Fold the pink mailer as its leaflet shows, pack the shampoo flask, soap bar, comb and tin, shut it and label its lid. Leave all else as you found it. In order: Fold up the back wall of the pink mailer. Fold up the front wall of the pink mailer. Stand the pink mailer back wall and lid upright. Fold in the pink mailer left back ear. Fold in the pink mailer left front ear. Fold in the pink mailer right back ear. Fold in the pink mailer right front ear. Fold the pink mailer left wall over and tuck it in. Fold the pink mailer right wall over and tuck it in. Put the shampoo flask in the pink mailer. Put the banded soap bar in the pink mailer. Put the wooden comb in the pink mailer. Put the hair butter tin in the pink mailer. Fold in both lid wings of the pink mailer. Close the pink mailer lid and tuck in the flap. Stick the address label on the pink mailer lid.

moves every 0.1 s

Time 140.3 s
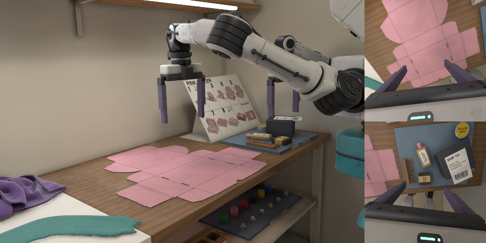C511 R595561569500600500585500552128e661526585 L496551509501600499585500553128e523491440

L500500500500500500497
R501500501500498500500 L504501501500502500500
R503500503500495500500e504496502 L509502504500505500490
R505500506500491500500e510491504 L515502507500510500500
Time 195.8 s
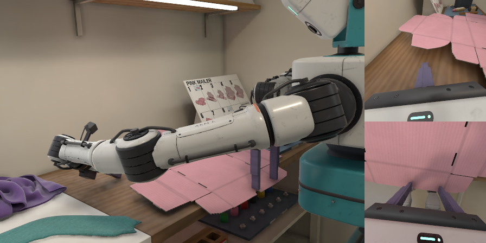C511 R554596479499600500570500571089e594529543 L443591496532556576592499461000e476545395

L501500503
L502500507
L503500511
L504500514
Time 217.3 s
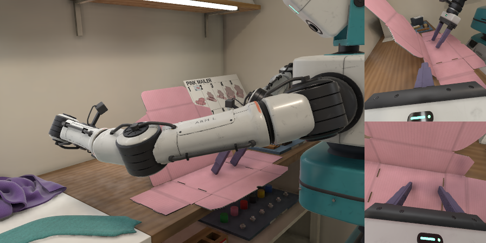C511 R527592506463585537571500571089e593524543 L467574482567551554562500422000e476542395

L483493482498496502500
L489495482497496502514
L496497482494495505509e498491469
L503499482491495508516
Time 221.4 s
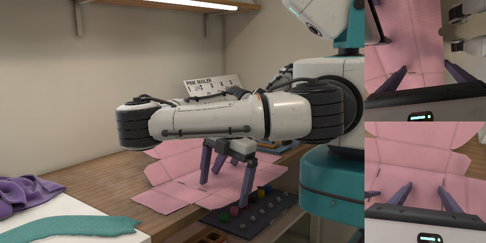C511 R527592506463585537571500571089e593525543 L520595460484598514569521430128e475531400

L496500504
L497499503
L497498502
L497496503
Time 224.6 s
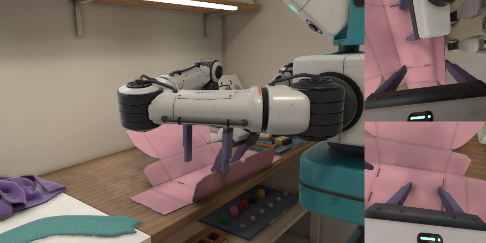C511 R527592506463585538571500570089e593524543 L509578471495600502570505429128e475523404

L491501510497500497500
L492502509498500498500
L492503509
L492503509500499499500
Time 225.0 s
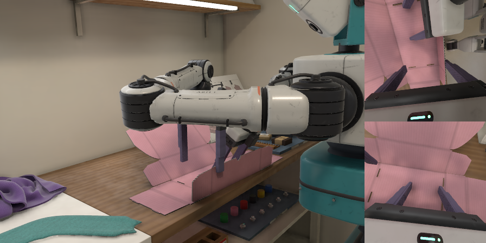C511 R527592506463585538571500570089e593524543 L507579474498600499570501429128e476523407

L491503509
L492503508500500500500
L493503507
L493504507
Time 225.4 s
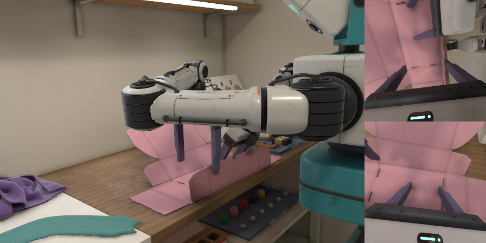C511 R527592506463585538571500570089e593524543 L504579476499600498570499429128e476524409

L493504507
hold
hold
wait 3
L499502500
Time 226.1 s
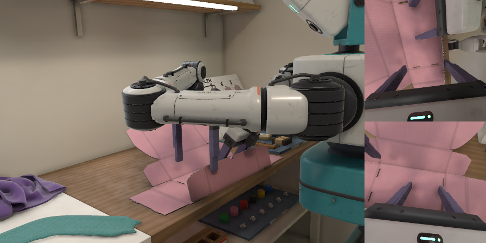C511 R527592506463585538571500570089e593524543 L503579477499600498570499429128e477524409

L501502499
L504501496
L506501495
L506500494
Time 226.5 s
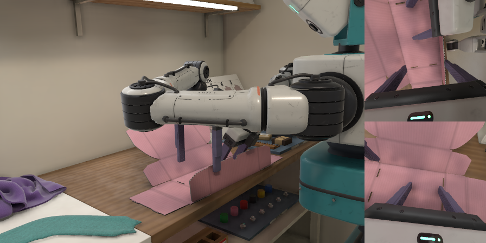C511 R527592506463585538571500570089e593524543 L505579475499600499570500429128e476524408

L506500494
L507500492
L507500490
L507500489
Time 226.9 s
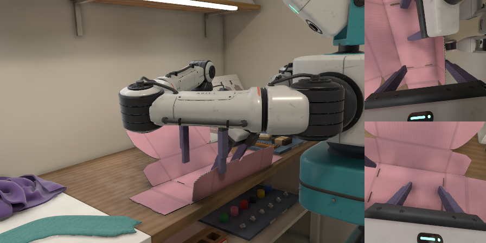C511 R527592506463585537571500570089e593524543 L508579472498600499570501429128e476524406

L507501489e499497493
L506501491
L504500494
hold
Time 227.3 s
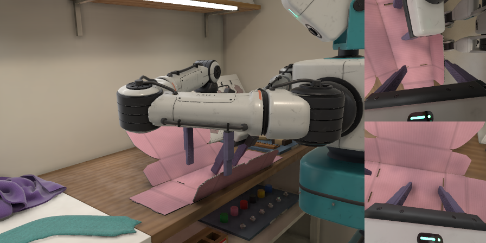C511 R527592506463585537571500570089e593525543 L511579467498600499570501429128e475523403

hold
hold
L501503499
L502504497
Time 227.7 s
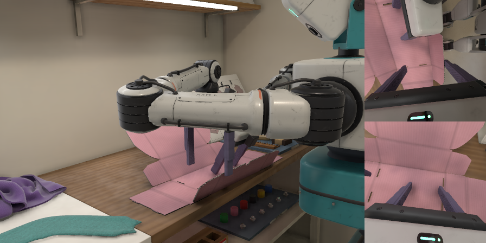C511 R527592506463585537571500570089e593525543 L512579467498600499570500429128e475523403

L503505495
L505505493
L506506492
L506506493
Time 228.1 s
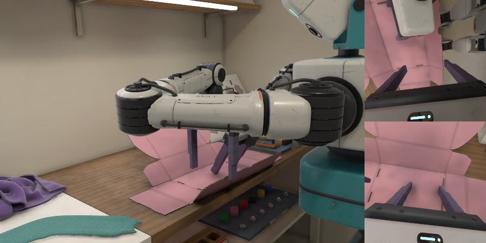C511 R527592506463585537571500570089e593525543 L514581463498600499570501429128e475525401

L505505494
L503504496
hold
hold
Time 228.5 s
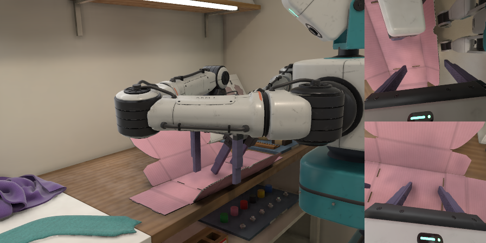C511 R527592506463585537571500570089e593525543 L516582461498600499570501429128e474525400

hold
R502513500496499496500
R502512501495500495500
R502511502493500493500
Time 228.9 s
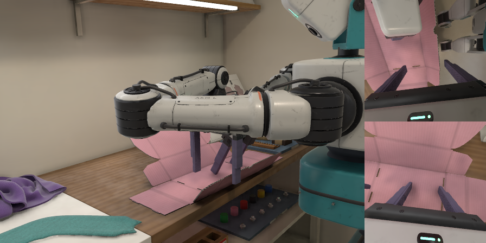C511 R527592506467588534571500570089e594525543 L516582461498600499570500429128e474525400

R502511503491501491500
R502511504490501490500
R501511505489501489500
R501510505489501488500
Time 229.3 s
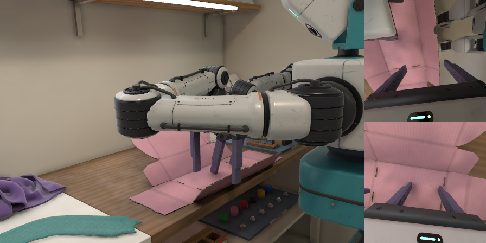C511 R527592506479595522571500570089e595525544 L516582461499600499570500429128e475525400

R501510505489501489500
R500510505490500490500
R499510505491500491500
R499511504493500494500
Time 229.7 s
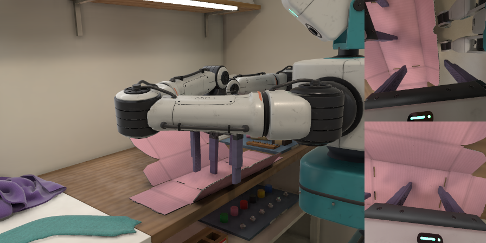C511 R527593507495600505571500570089e594527543 L516582461498600499570500429128e475525400

R500512504496500496500
R499513504498500498500
R499513504499500499500
hold
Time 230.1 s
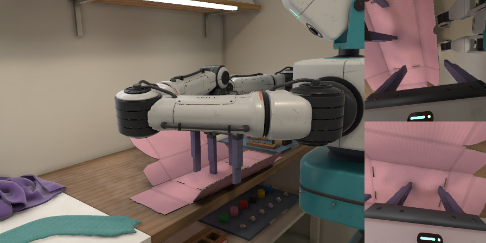C511 R527593507500600500571500570089e592528543 L516582461498600499570500429128e475525400

R499514504500500500500 L499501501
hold
hold
hold
R499513504
hold
R499512504
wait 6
L498501502500500500486
L498501502500500500460
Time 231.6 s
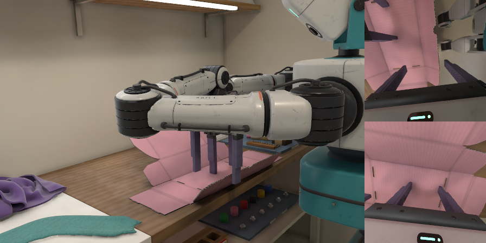C511 R527593507500600500571500570089e592528542 L516582461498600499570501429128e475525400

L497499503500500499460
L496497504500500499460
L496495504500500500460
L496494505500500500460
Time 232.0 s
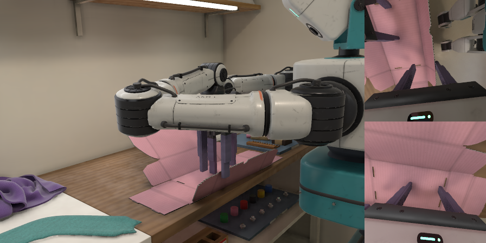C511 R527593507500600500571500570089e592528542 L515580462499600500570501429055e475525400

L495494506499500500466
L493496507499500500481
L492498508500500500500
L491500509
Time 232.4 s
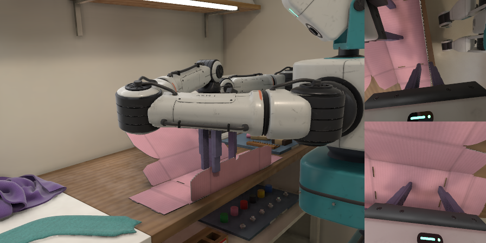C511 R527593507500600500571500570089e592528542 L512578465499600499570500429029e475524402

L490502510
L490503511
L490505510
L491506510
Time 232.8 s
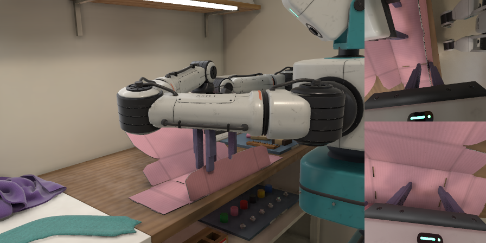C511 R527593507500600500572500570089e592528542 L509579468499600499570500429029e475524403

L491507510
L491509509
L492510509
L493511508
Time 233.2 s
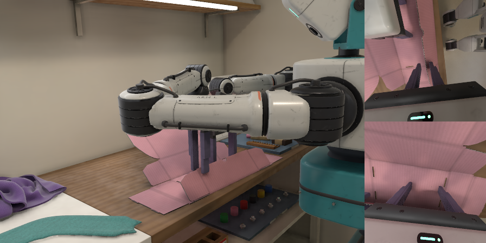C511 R527593507500600500572500570089e592528542 L506582472499600499570500429029e475526405

L494511507
L494510506
L494510505
R500513503 L495510505
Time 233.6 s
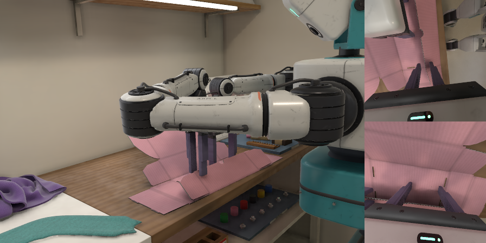C511 R527593507500600500572500570089e592528542 L504584474499600499570499429029e476527406

hold
hold
hold
hold
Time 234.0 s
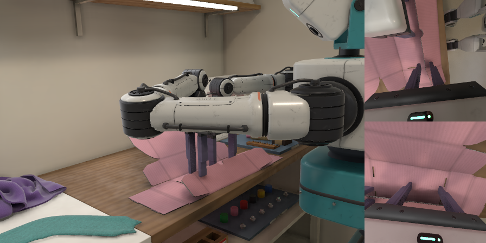C511 R527593507500600500572500570089e592528542 L504585474499600498570499429029e476527406

hold
hold
hold
L497507503
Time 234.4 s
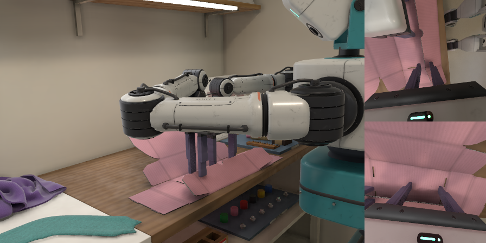C511 R527593507500600500572500570089e592528542 L504585474499600498570499429029e476527406

L496508503
L496509503
L496511503
L496511504
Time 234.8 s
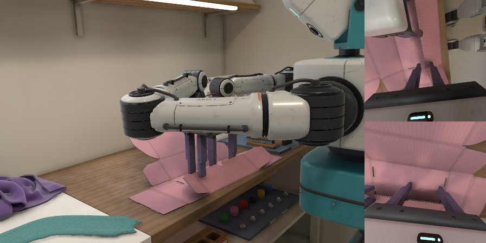C511 R527593507500600501572500570089e592528542 L504585474499600499570499429029e476528406

L496512504
L495513504
L495514504
L498502502500500500500
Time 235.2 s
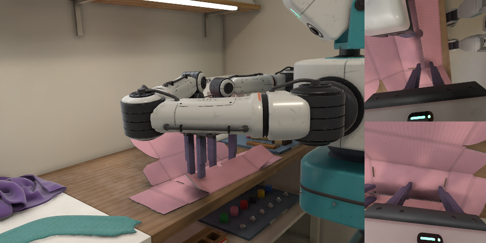C511 R527593507500600501572500570089e592528542 L503586475500600498570498428029e476528406

hold
hold
hold
hold
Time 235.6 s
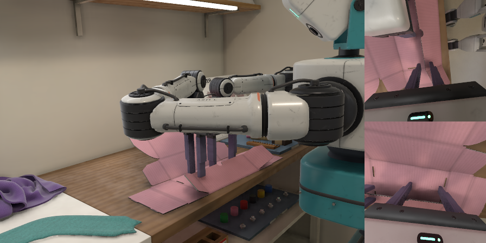C511 R526593507500600500572500570089e592528543 L503586475500600498570498428029e476528407

hold
L498502501501499502500
L499500500
L501498498501500501500
